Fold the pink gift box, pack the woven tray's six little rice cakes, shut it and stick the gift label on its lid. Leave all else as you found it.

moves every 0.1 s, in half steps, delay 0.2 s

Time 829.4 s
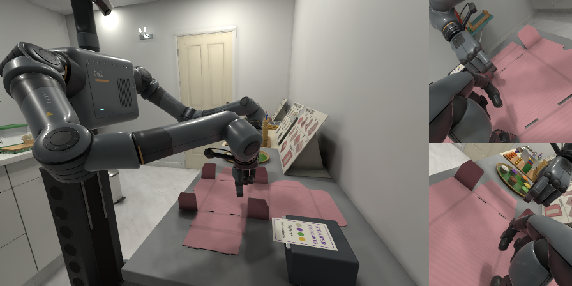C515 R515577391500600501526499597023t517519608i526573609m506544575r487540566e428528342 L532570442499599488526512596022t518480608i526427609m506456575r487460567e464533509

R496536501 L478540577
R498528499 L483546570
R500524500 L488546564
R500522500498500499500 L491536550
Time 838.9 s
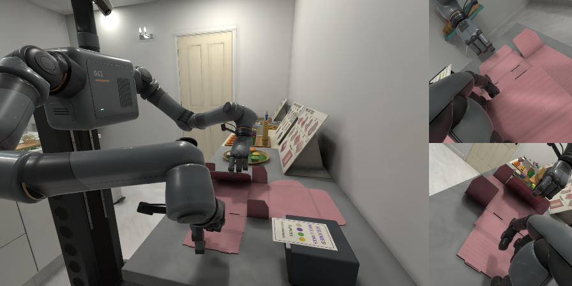C515 R489584351502599511525489596023t517519608i526573609m506544575r487540567e399528326 L518572420501600499526501596036t517489614i527418615m506456573r487460567e464535503

L497442508
L495442507
L494444506
L494452504m500500499
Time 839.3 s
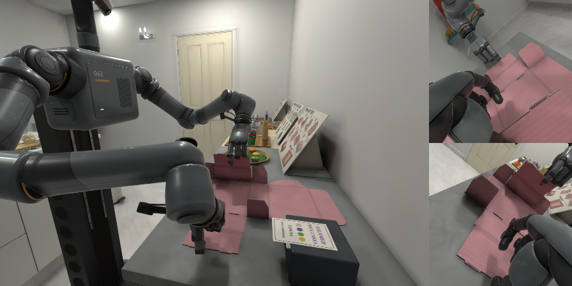C515 R489584351502599511525489596023t517519608i526573609m506544575r487540567e399528326 L518560422501600498527501596037t517490614i527417616m506456575r487460567e466533505

L497466503
L499484502
hold
hold
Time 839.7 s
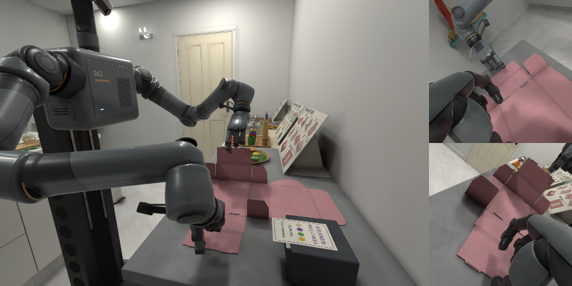C515 R489584351502599511525489596023t517519608i526573609m506544575r487540567e399528326 L516550423501600499527501596037t517490614i527417616m506456575r487460567e468530506

hold
R502502513496500501500 L496516505502500501500
R505506527489500502500 L495536509504500499500
R507514534486498503500 L495556515507498498500
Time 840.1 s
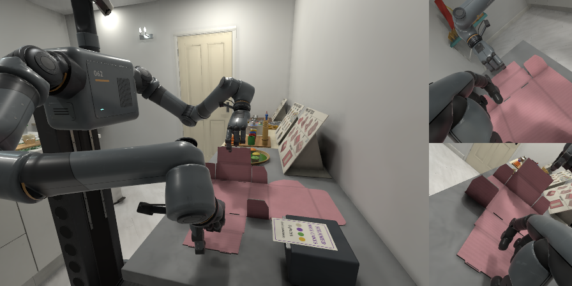C515 R489584351502599511525489596023t517519608i526573609m506544575r487540567e399528326 L516550423501600499527501596037t517490614i527417616m506456575r487460567e468530506

R507520532486498503500e513500505 L495568519508498496500
R503524520 L496572522507498498500
R500524506 L497568525507498498500
R498524499 L501562526
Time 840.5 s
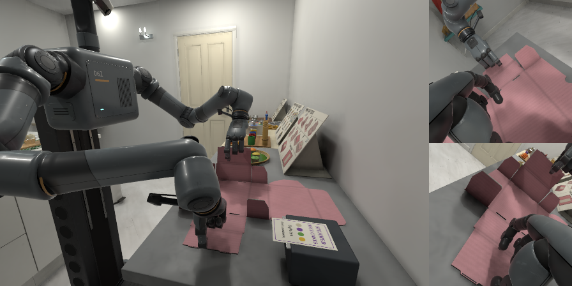C515 R490587357500600502524498597023t517519608i526573609m506544575r487540567e402528327 L515560426502600503526497597037t517490614i527417616m506456575r487460567e465533508

R500520500 L503556527
R499514502 L507542532
R499514502 L510528538
L512522538496500501500
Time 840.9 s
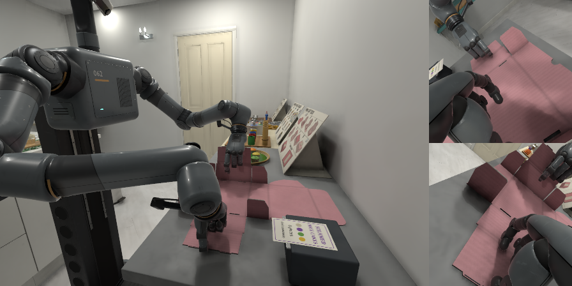C515 R490591357500600501525499597023t518519607i526573608m506544575r487540567e403529328 L515574431502600506525493597037t517490614i527417616m506456575r487460567e461536511

Ri500501502 L512522536493500502500
Rt499500501 L511524534493500502500
L511524529493500502500
L509526522495500502500
